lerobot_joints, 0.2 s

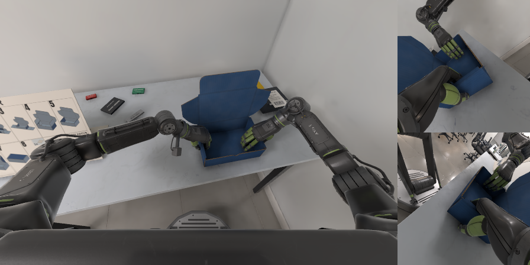R joints 35 39 -32 73 -95 93 86, 445 -266 815, 2 1 -100, -30 95 0, 55, tips 15 39 125, 23 109 123, 4 109 124, -15 109 121, -29 105 102. L joints 53 31 -77 98 71 -47 -20, 416 -13 836, 2 -8 -100, -19 98 -8, 6, tips 12 -36 125, 23 -57 126, 4 -58 126, -13 -57 121, -28 -75 109. Torso joints 460. Base. Head 0 55. Camera 91 0 1418, 57 0 -82, 0 -100 0
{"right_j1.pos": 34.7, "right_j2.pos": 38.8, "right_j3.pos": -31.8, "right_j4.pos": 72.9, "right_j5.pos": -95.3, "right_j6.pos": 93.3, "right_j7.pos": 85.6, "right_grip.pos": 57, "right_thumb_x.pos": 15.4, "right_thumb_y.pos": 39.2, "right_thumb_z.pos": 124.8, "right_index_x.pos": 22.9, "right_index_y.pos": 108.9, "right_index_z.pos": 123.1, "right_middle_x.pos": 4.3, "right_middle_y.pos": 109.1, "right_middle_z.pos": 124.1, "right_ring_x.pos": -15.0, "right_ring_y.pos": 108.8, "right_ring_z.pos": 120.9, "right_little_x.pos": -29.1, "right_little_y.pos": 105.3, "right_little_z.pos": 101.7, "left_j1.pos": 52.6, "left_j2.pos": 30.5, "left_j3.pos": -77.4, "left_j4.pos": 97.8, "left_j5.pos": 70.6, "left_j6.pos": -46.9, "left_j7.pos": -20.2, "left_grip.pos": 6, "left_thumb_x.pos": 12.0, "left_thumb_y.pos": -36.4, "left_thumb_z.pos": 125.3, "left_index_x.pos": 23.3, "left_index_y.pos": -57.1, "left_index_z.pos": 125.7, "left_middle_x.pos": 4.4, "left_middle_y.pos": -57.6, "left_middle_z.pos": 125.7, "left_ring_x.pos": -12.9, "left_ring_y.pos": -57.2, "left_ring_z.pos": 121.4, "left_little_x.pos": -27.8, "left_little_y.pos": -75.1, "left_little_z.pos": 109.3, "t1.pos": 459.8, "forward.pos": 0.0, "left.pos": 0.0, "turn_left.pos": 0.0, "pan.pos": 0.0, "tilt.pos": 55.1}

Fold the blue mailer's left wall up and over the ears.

{"right_j1.pos": 34.6, "right_j2.pos": 38.4, "right_j3.pos": -32.9, "right_j4.pos": 72.6, "right_j5.pos": -97.1, "right_j6.pos": 92.4, "right_j7.pos": 85.9, "right_grip.pos": 55, "right_thumb_x.pos": 15.9, "right_thumb_y.pos": 39.7, "right_thumb_z.pos": 124.8, "right_index_x.pos": 23.0, "right_index_y.pos": 108.4, "right_index_z.pos": 122.9, "right_middle_x.pos": 3.6, "right_middle_y.pos": 106.0, "right_middle_z.pos": 123.9, "right_ring_x.pos": -15.7, "right_ring_y.pos": 108.7, "right_ring_z.pos": 121.0, "right_little_x.pos": -29.0, "right_little_y.pos": 105.6, "right_little_z.pos": 101.5, "left_j1.pos": 52.3, "left_j2.pos": 30.3, "left_j3.pos": -77.4, "left_j4.pos": 97.0, "left_j5.pos": 71.0, "left_j6.pos": -46.6, "left_j7.pos": -20.6, "left_grip.pos": 0, "left_thumb_x.pos": 12.0, "left_thumb_y.pos": -39.4, "left_thumb_z.pos": 123.3, "left_index_x.pos": 21.4, "left_index_y.pos": -45.6, "left_index_z.pos": 121.3, "left_middle_x.pos": 4.5, "left_middle_y.pos": -52.5, "left_middle_z.pos": 123.7, "left_ring_x.pos": -12.0, "left_ring_y.pos": -51.8, "left_ring_z.pos": 119.7, "left_little_x.pos": -27.5, "left_little_y.pos": -74.9, "left_little_z.pos": 109.3, "t1.pos": 459.3, "forward.pos": -0.1, "left.pos": -0.1, "turn_left.pos": 0.0, "pan.pos": 0.0, "tilt.pos": 55.1}
